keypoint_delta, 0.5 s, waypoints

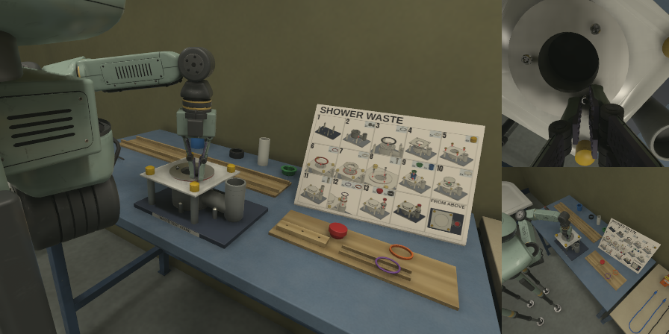R -110 283 655, 0 100 0, 100 0 8, 7. Base. Camera 1252, 3 37 93, 100 -7 0

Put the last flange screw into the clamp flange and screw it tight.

R494500504519500520481500480
